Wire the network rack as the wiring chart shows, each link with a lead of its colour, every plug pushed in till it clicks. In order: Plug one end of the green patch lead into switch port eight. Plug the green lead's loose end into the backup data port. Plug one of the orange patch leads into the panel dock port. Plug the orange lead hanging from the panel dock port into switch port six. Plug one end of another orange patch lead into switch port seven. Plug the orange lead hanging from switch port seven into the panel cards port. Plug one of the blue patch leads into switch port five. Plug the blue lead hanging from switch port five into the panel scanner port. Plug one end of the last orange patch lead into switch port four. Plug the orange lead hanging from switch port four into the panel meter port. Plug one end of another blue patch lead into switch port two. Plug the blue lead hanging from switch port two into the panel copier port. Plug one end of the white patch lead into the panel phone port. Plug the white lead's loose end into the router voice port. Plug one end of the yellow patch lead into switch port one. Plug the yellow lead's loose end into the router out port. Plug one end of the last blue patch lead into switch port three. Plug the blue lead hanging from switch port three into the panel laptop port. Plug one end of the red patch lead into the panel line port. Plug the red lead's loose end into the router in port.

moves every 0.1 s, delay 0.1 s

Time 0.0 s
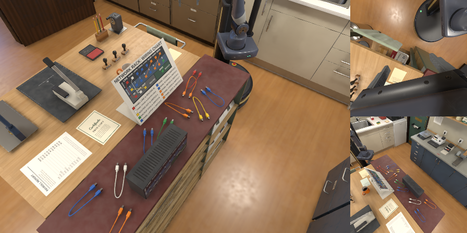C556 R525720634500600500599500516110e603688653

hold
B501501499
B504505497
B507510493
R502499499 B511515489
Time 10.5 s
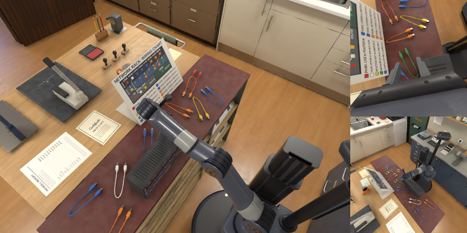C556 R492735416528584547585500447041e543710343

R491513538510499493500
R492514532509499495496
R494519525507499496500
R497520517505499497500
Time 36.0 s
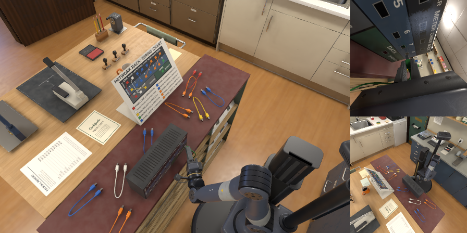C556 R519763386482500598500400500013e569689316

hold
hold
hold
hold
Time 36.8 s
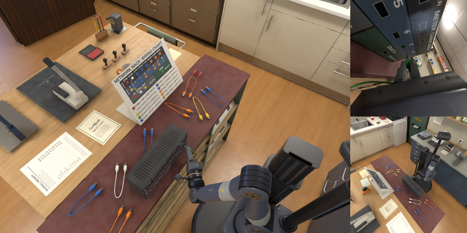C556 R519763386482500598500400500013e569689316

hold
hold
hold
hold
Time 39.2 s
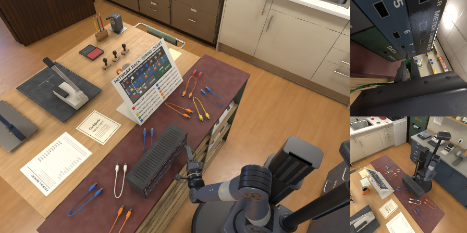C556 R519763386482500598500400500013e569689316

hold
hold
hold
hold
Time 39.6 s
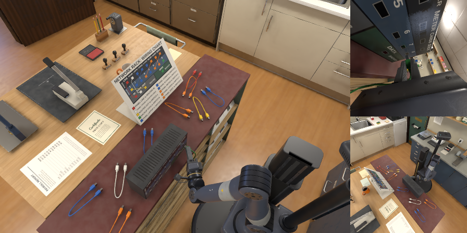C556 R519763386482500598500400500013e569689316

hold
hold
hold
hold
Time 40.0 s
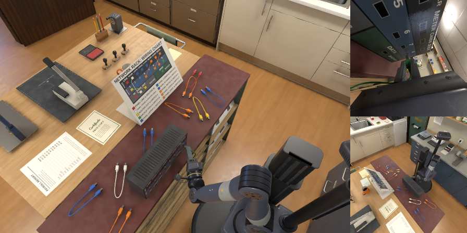C556 R519763386482500598500400500013e569689316

hold
hold
hold
hold
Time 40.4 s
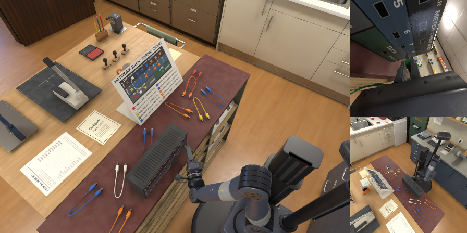C556 R519763386482500598500400500013e569689316

hold
hold
hold
hold
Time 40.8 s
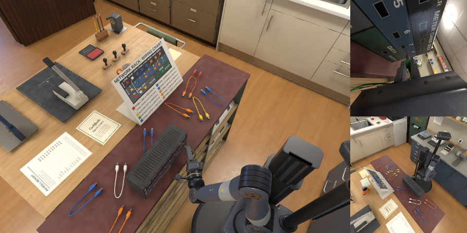C556 R519763386482500598500400500013e569689316

hold
hold
hold
hold
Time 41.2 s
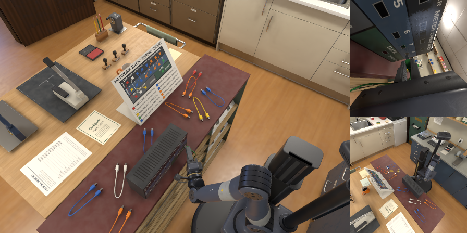C556 R519763386482500598500400500013e569689316

hold
hold
hold
hold
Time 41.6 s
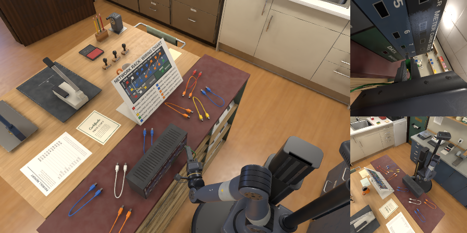C556 R519763386482500598500400500013e569689316

hold
hold
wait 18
R500499500
R500498501
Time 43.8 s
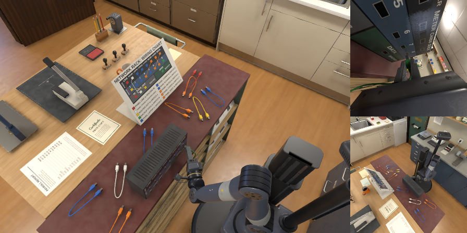C556 R519763386482500598500400500013e569689316

R500498501
R499498501
R499499501
R499500502
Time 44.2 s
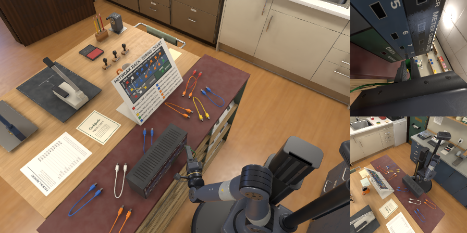C556 R519762387482500598500400500013e569689316

R498500502
R498500502
hold
R499499501
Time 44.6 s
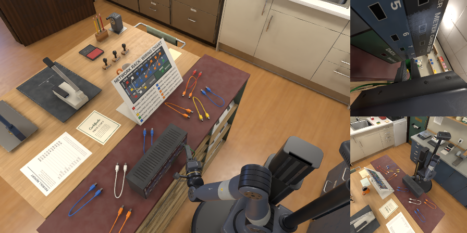C556 R518762388482500598500400500013e569689317

R498499501
R498499501
R498499502
R498499502
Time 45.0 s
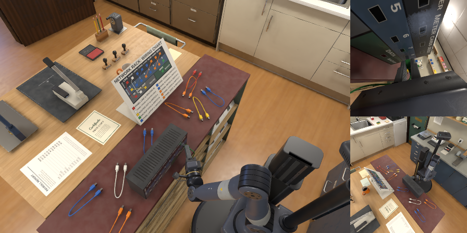C556 R518762388482500598500400500013e569689317

R497499503
R496499503
R500498500
hold
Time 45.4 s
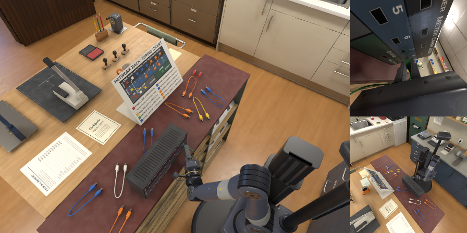C556 R517762388483501598500400501013e568689317

hold
hold
hold
hold
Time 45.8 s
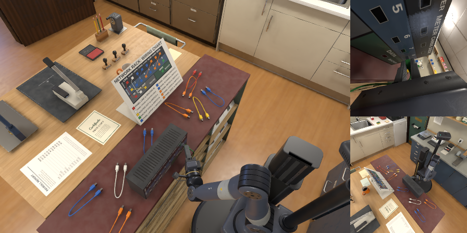C556 R517762388482501598500400501013e568689317

hold
hold
hold
hold
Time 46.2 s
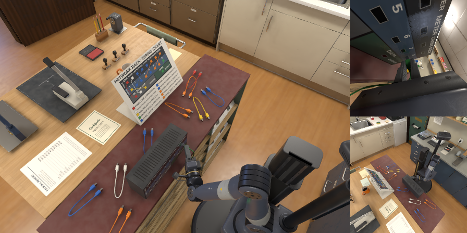C556 R517762388482501598500400501013e569689317

hold
hold
R500498500
hold
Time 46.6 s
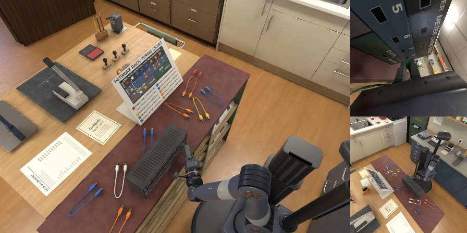C556 R517762388482501598500400501013e569689317

hold
R499499501
R498499501
R497499502
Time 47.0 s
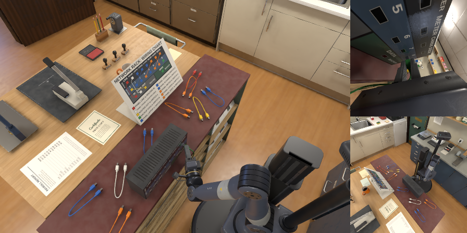C556 R517762388483501598500400501013e568689317

hold
R498499501
R498499501
R498499502
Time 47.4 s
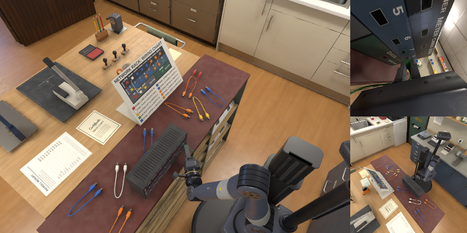C556 R516763388483501598500400501013e568690317

R498499502
R497499502
hold
R496499502
R496499503
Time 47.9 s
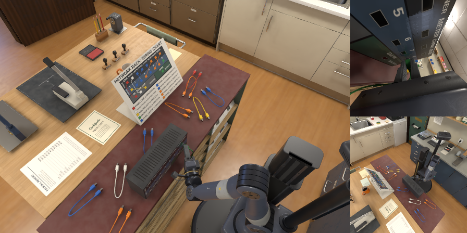C556 R516763389483501599500400501013e567690317

R496499503
R496499503
R495499504
R495500504
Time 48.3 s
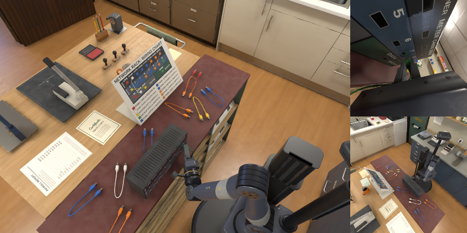C556 R516763389483501599500400501013e567690318

R496500503
R496500503
hold
hold
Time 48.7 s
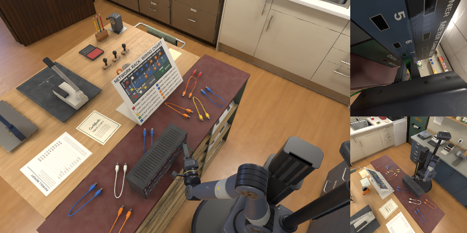C556 R515763389483500599500400500013e566690318

hold
hold
hold
hold
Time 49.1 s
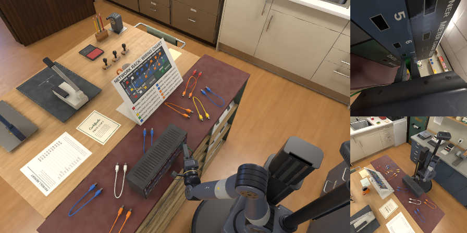C556 R515763389483500599500400500013e566690318

hold
hold
hold
R497499502
R498500501
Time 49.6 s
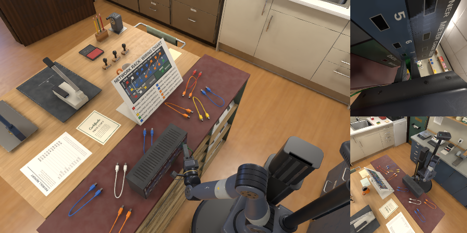C556 R515763389483500599500400500013e566690318

R499500500
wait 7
R500500500
R501500499
hold
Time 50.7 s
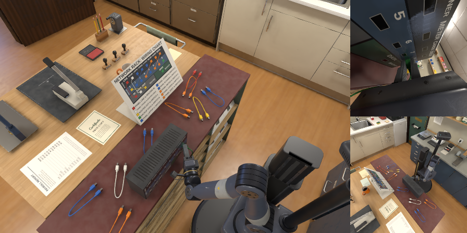C556 R515763389483500598500400500013e566690318

hold
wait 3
R501500499500501500515
hold
hold
